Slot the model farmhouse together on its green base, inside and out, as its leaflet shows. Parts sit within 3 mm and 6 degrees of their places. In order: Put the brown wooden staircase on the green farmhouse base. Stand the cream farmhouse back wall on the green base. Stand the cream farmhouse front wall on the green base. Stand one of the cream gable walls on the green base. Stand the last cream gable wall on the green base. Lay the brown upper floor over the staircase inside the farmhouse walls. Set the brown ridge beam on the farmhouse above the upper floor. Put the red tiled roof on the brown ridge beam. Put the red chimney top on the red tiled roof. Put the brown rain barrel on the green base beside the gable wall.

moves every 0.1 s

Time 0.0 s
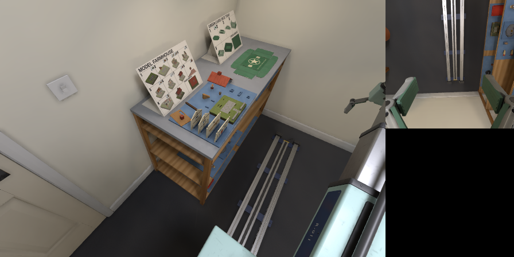C551 R662622360500600500419500559096e647573341

hold
B502500504
B507500513
B513500526
B520500539
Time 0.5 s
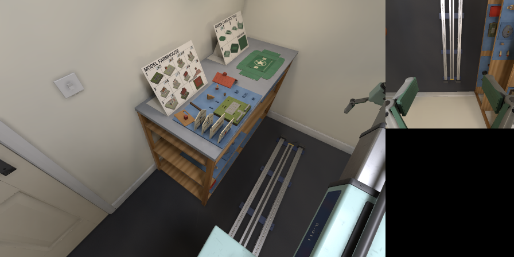C551 R662622360500600500419500559096e647573341

B527499551
B533498561
B537497569
B539495575
B541492579
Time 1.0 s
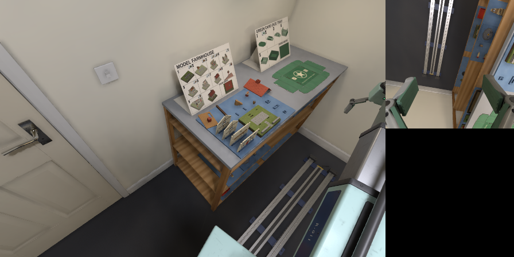C551 R662622360500600500419500559096e647573341

B541489580
B540487579
B538486575
B534485569
B528485561
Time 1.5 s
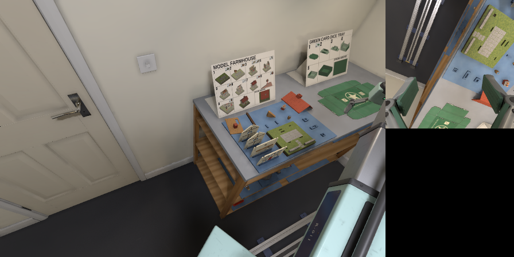C551 R661622360500600500419500559096e648573338

B522487552
B517489540
B511492527
B506496513
hold
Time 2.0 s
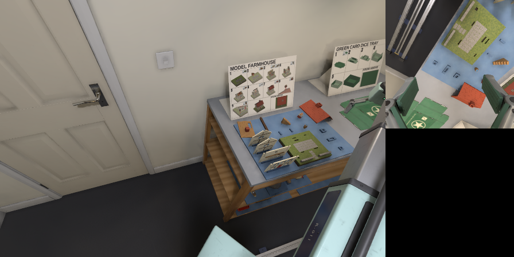C551 R662622360500600500419500559096e647573341

hold
hold
hold
R495506507500505500495
R490513515500511500486
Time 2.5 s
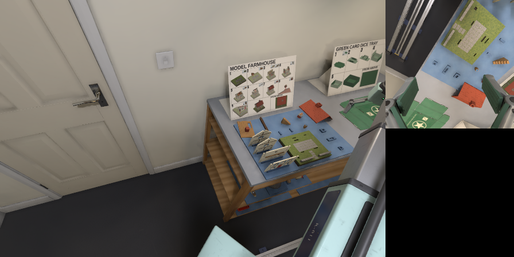C551 R661623361500600500421500561096e646573342

R482523527500520500500
R477530537500527500474
R470538545500533500500
R466542550500537500464
R463544552500538500500
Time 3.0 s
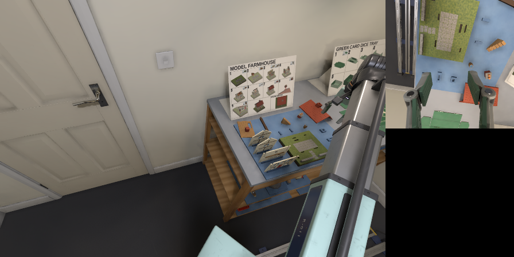C551 R649637378500600500455501589059e637584356

R463543553501539500489
R463544553501539500500
R465544552501538500490
R469540548501535500500
R474534541501530500500
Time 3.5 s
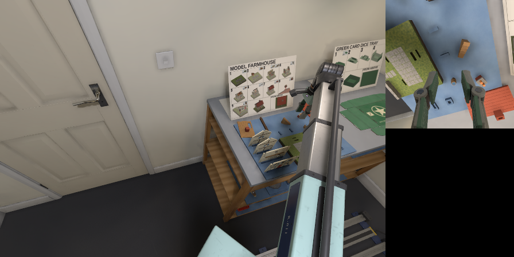C551 R634656400501600500510500600038e624601376

R481526529501522500500
R488520518500514500500
R495513508500507501500
R498508503500503501503
R499504501501500500503
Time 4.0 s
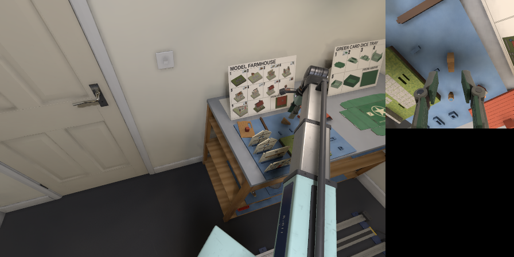C551 R630663407500600500527500596038e620608384

R500502500501500500503
R500500500500500500497
R500500500500500500500
R500500500
hold
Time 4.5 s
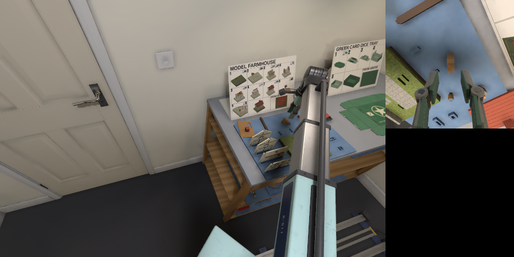C551 R630664407501600500526500596036e620609384

hold
hold
R501509501
R502518501
R502528502
R501531501
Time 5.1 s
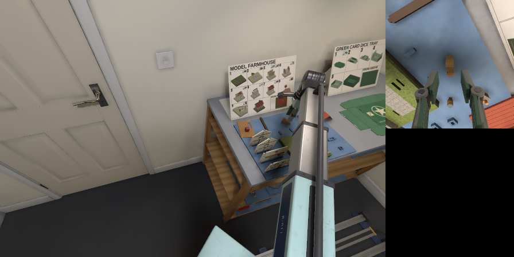C551 R631670407501600500526500596036e620613384

R500528501
R500523500
R500515500
R500509500500500500483
hold
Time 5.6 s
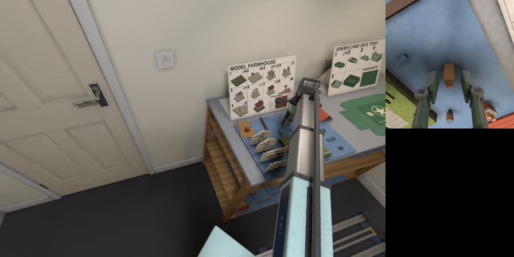C551 R631678407501600500526500596034e620621384

hold
hold
R500500500500500500489
hold
hold
